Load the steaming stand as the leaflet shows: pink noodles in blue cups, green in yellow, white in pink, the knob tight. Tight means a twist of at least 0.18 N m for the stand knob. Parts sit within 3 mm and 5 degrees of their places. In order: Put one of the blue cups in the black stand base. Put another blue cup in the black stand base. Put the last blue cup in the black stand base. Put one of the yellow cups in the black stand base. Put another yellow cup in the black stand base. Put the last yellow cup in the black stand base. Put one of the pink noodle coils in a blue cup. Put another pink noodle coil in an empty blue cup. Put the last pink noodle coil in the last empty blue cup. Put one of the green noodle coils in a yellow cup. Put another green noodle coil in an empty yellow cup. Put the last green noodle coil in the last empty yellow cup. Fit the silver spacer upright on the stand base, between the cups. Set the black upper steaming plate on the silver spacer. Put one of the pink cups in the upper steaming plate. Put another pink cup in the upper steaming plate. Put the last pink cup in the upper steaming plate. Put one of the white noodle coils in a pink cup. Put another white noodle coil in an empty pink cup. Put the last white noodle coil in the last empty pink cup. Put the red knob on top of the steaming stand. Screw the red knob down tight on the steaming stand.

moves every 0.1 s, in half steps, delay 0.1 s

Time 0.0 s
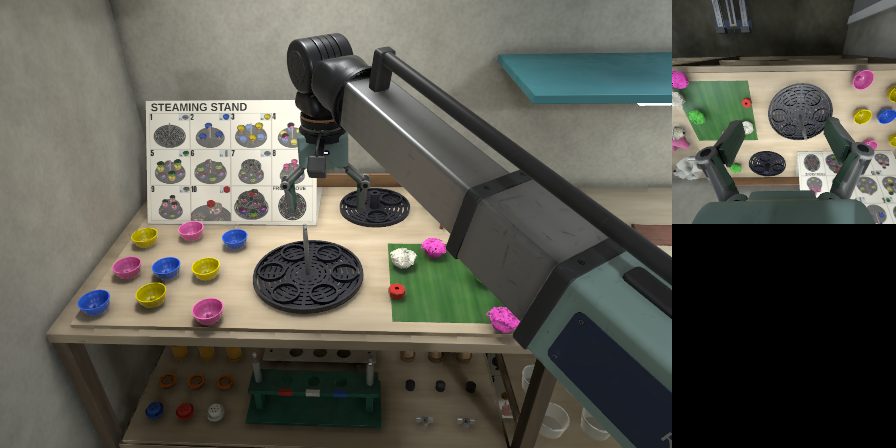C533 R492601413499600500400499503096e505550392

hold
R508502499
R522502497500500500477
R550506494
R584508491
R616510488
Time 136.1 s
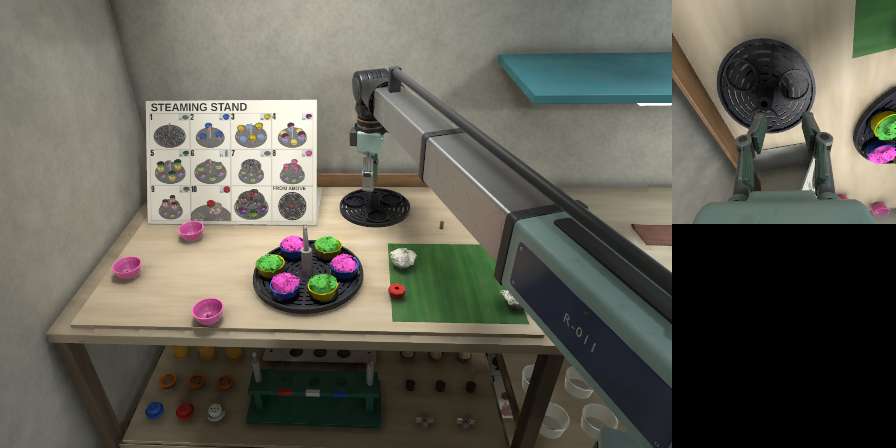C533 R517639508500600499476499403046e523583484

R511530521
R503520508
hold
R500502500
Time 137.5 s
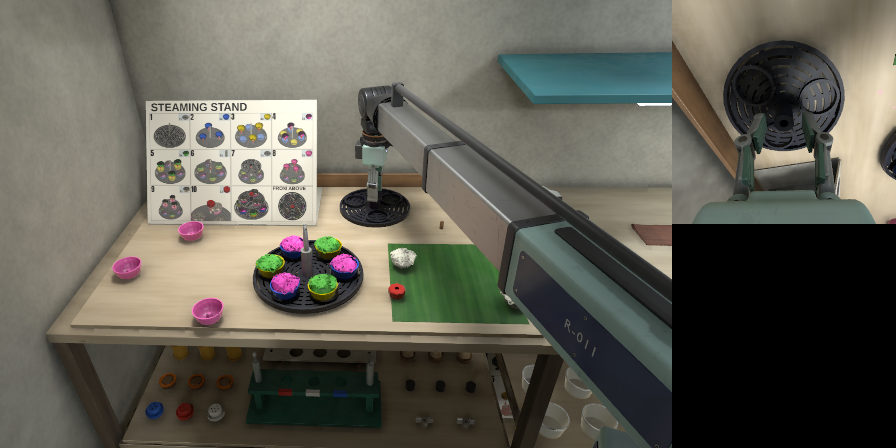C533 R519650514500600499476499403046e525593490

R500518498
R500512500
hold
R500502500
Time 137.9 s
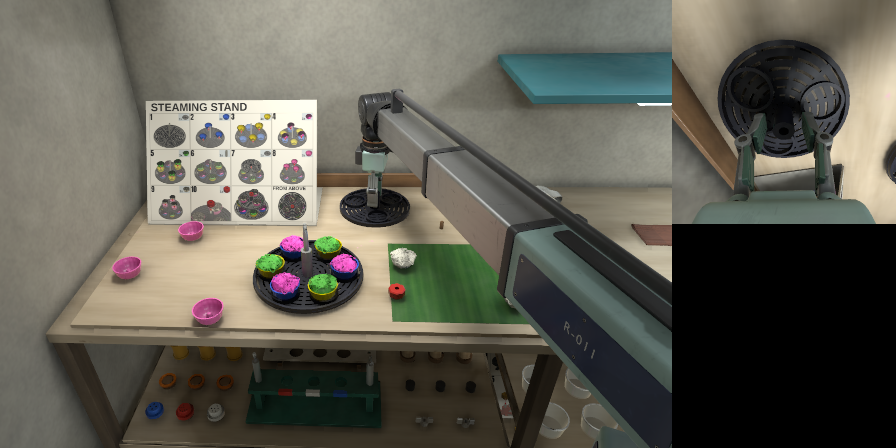C533 R519654513500600499476499403046e526596489

hold
hold
R500500500500500500461
hold
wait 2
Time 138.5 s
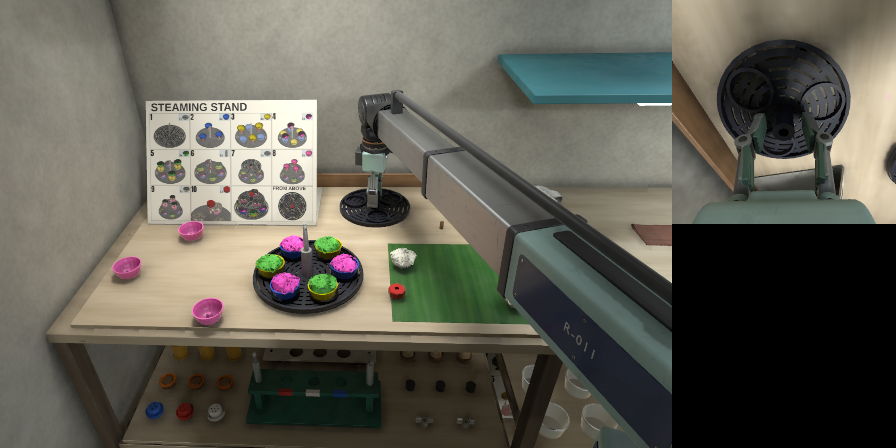C533 R519654513500600499476499403046e526596489

hold
hold
R500494500
R500482498
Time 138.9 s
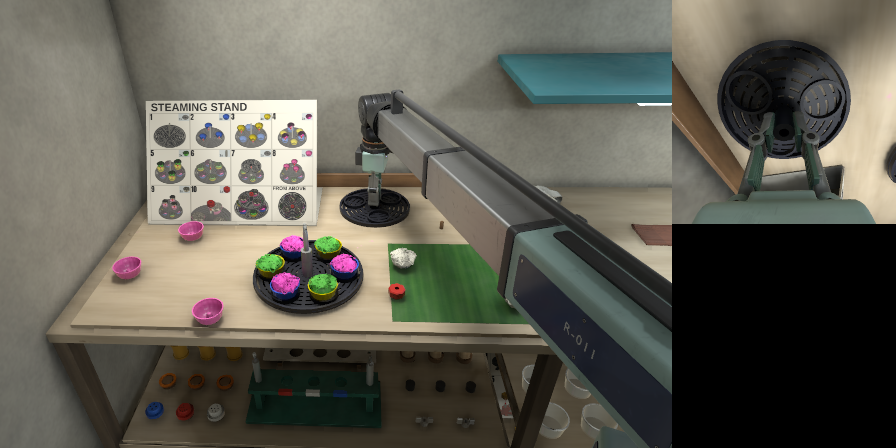C533 R519654513500600499476499403023e526596489

R495462493500504500500
R487438480500508500500
R473420460500518500500
R459412433500530500500
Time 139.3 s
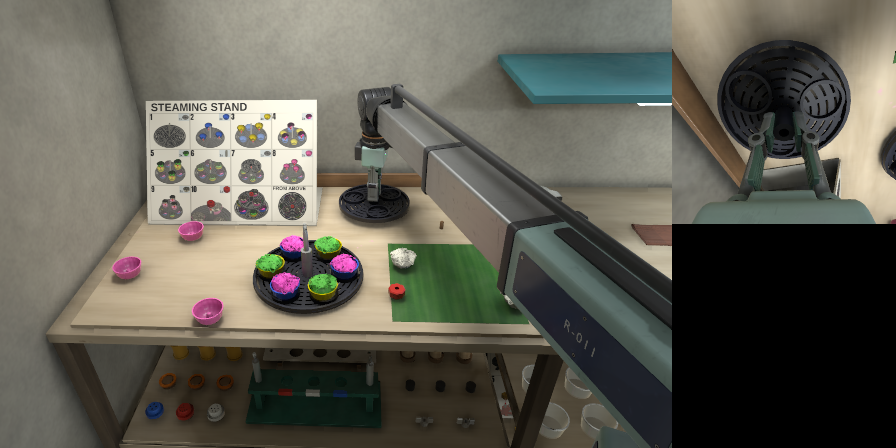C533 R519649512500600499474499403023e525592488

R448412413500542500500
R442418400500548500500
R439426394500552500500
R439434392500552500500
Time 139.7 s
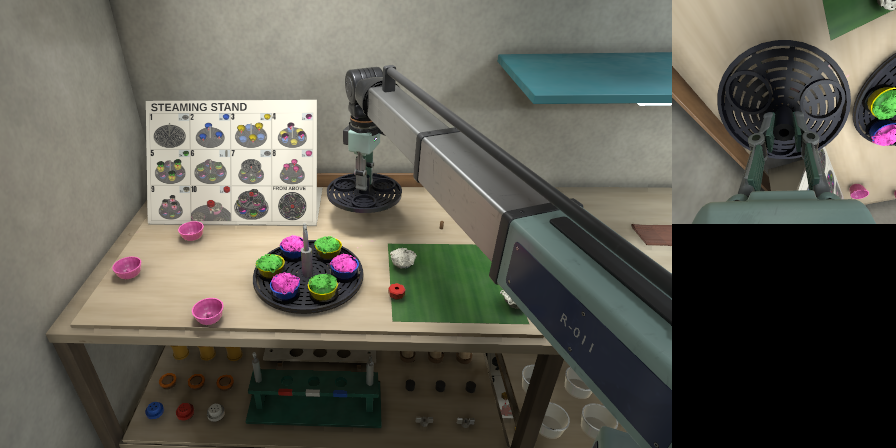C533 R511634500500600500455500411023e518579476

R436438390500552500500
R436442390500552500500
R434444389500554500500
R434446389498554500500
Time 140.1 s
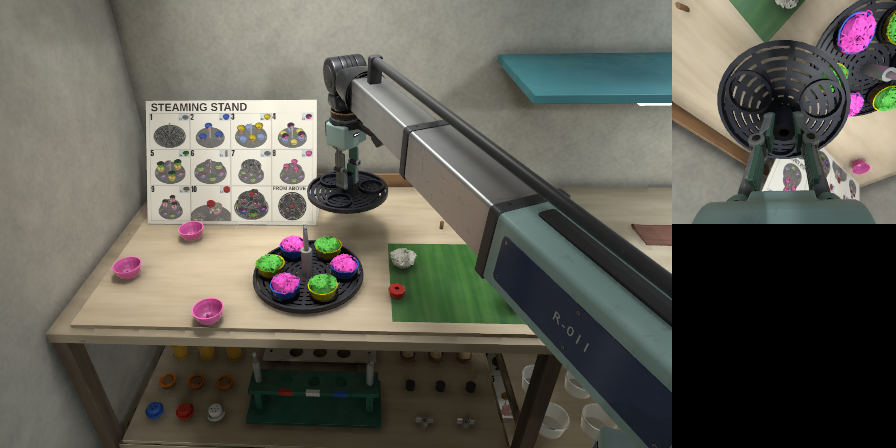C533 R500624481500600500430500429023e509569458

R432452387498556500500
R434460387498556502500
R439472392500554502500
R445484405500550500500
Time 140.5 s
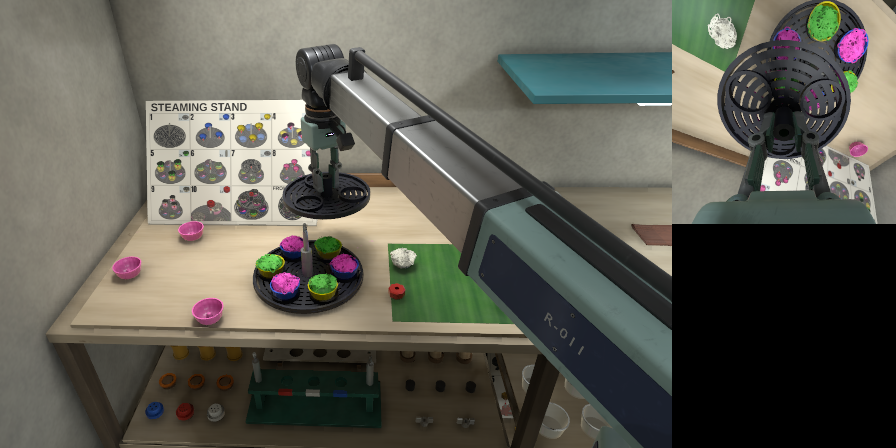C533 R489615462500600500411500455023e500562440

R458500426500542500500
R469518446498530500500
R480530465498518500500
R489532481
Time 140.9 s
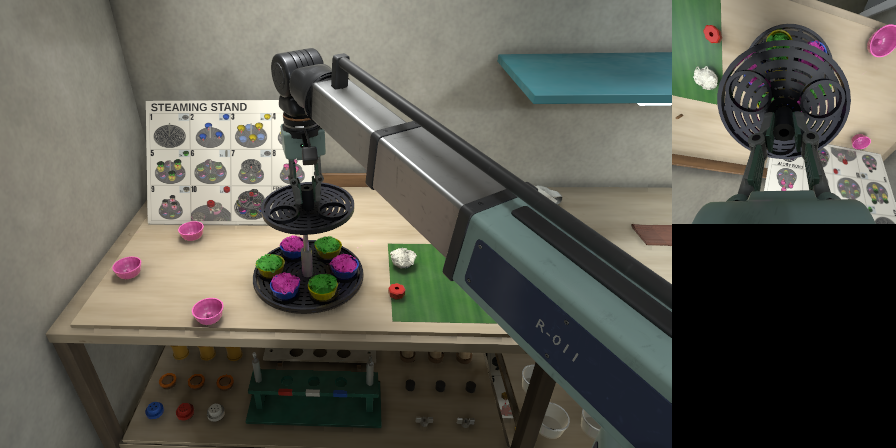C533 R481614448500600500402500480023e494562427

R495524493
hold
hold
hold
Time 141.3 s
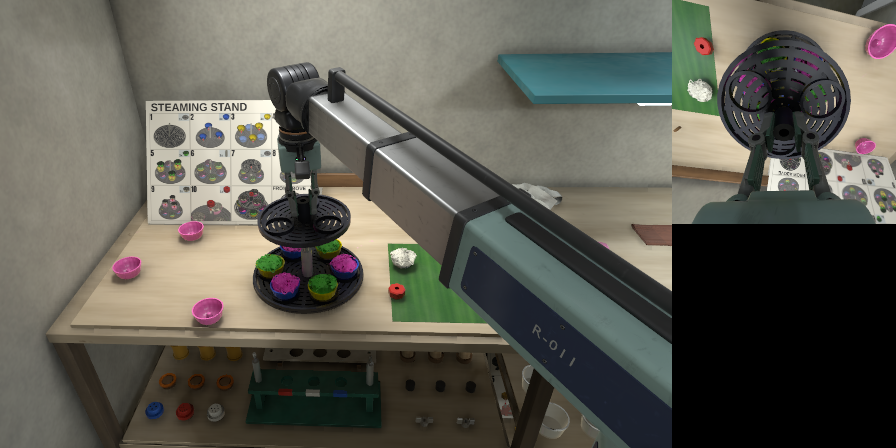C533 R480619446500600499401500483023e493565425

hold
R502502500502504500500
R502506498502512500500
R502510498500514500500
R500510498500512500500
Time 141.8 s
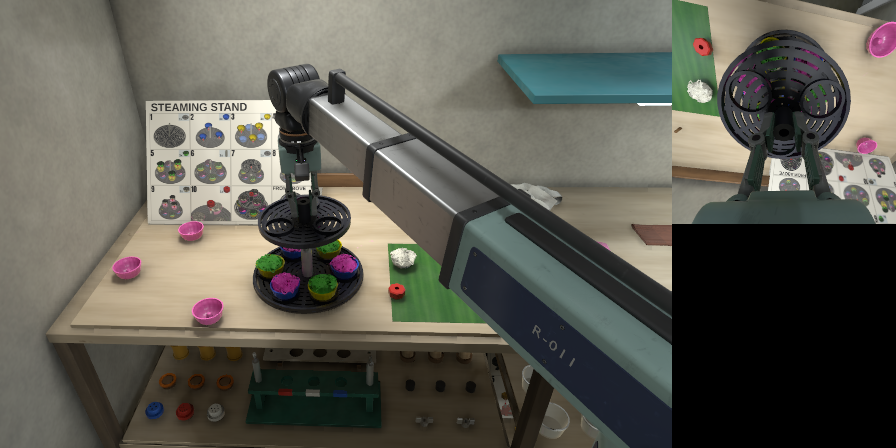C533 R480619446500600500401500485023e493566424

R500510500
R500510500
R500512500
R500512500
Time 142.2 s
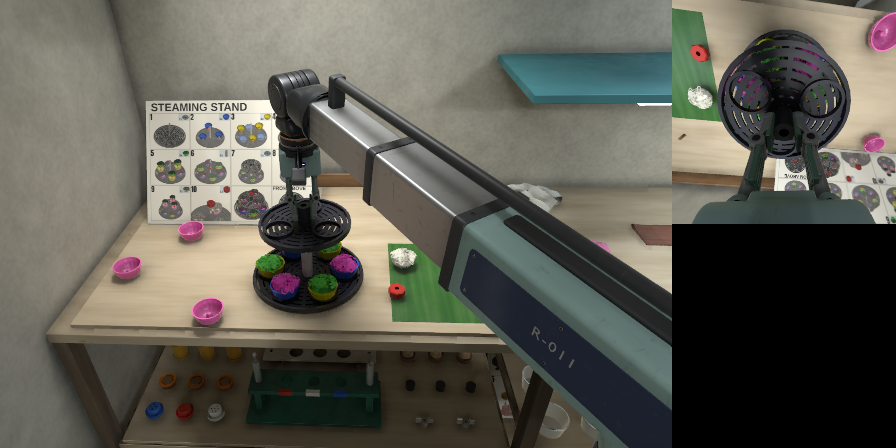C533 R480621445500600500400500491023e493568424

R500512500
R500510500
R500510500
R500508500
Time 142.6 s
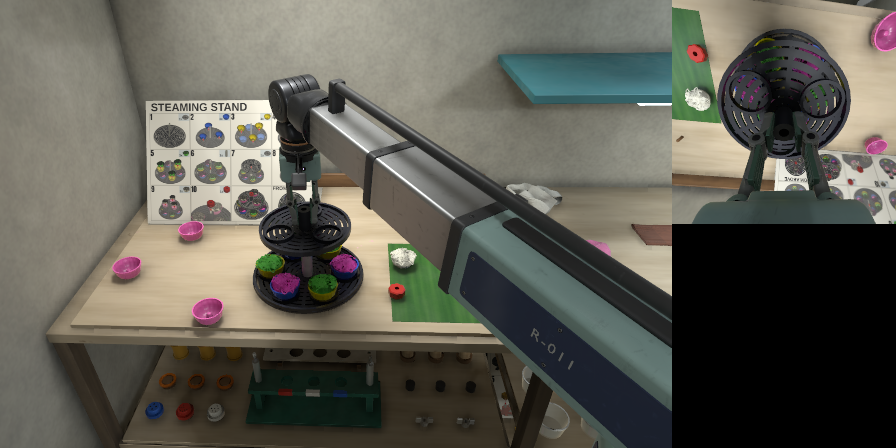C533 R480624446500600500400500491023e493570424

R500506500
R500504500
R500504500
R500504500
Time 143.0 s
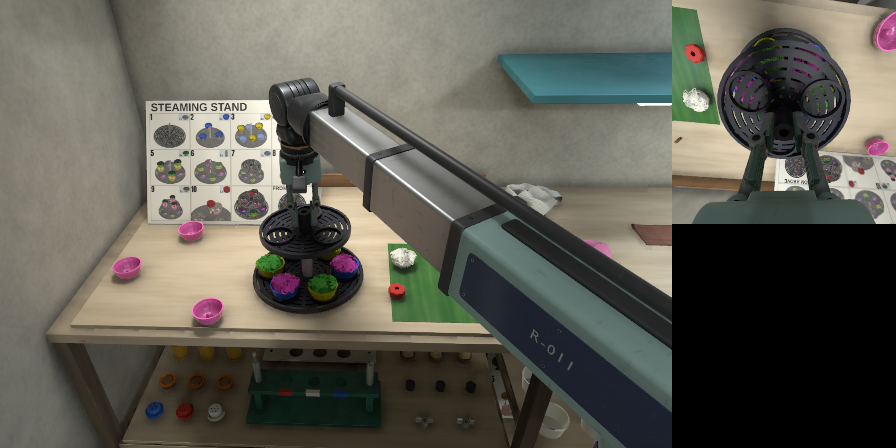C533 R480625446500600500400500491023e493571424

R500506500
R500506500
R500506500
hold
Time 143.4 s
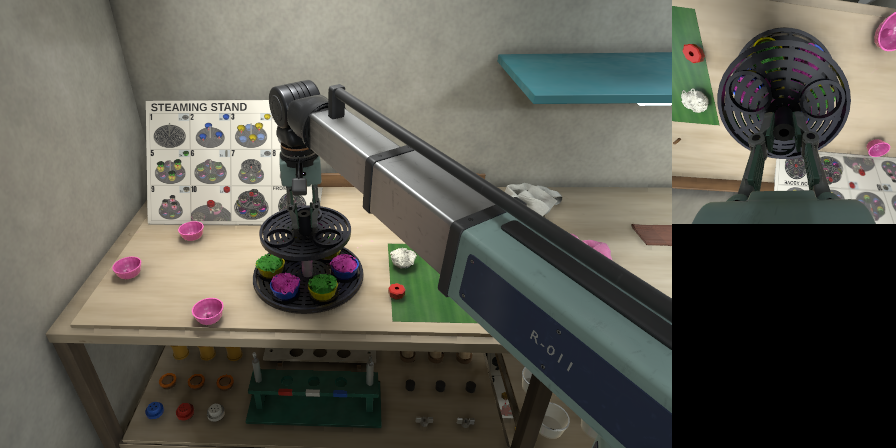C533 R480626446500600500400500491023e493572424

hold
hold
R500500500
R500508500
R500516500
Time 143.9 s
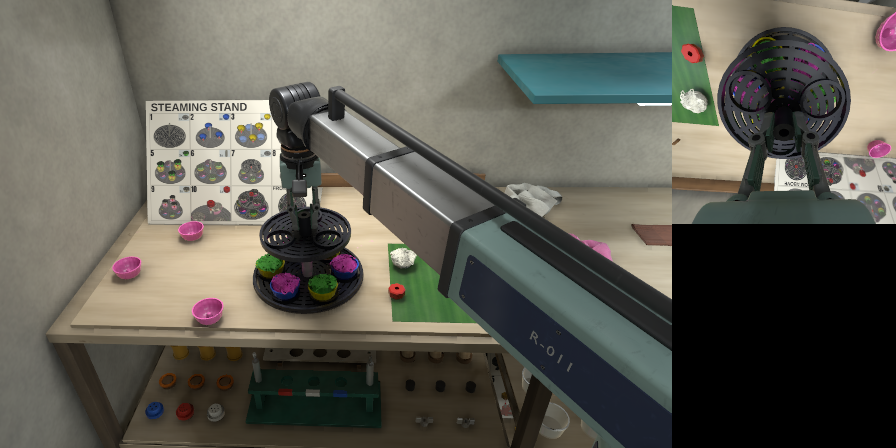C533 R480627446500600500400500491023e493572424

R500526500
R500532500
R500534500
R500532500
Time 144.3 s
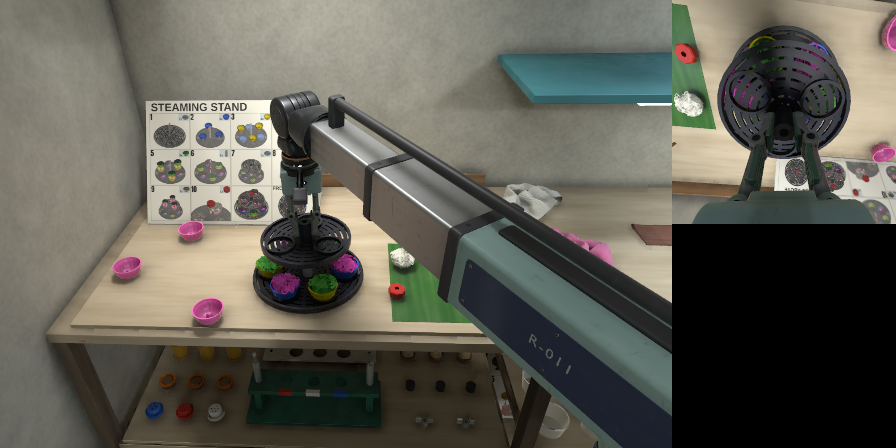C533 R480631446500600500400500491023e493575424

R500526500
R500518500
R500510500
R500506500
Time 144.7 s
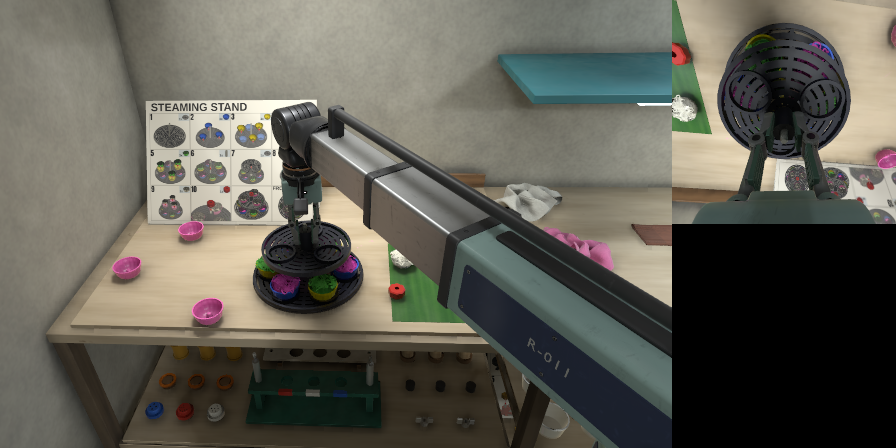C533 R480636446500600500400500491023e493580424

hold
hold
R500502500500500500518
hold
hold
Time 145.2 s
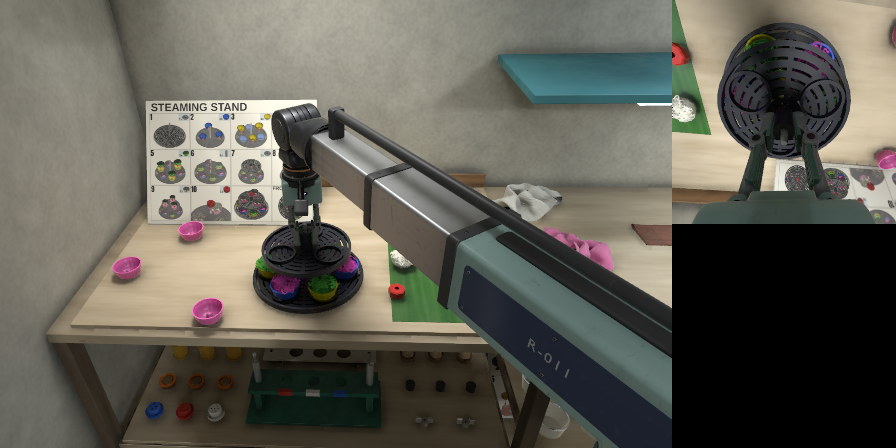C533 R480636446500600500400500491023e493580424

hold
R502494498
R503484495
R503476479
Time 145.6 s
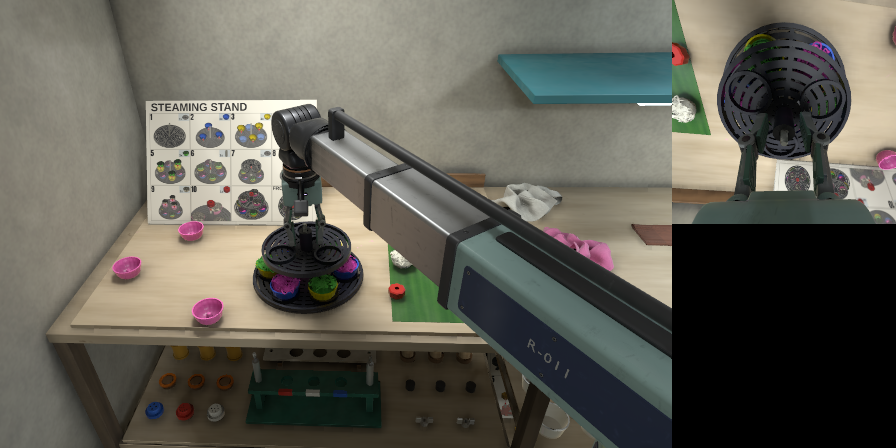C533 R480636446500600500400500491041e493580424

R501472453
R494476420500498500532
R487486389500496500500
R470500373500494500500
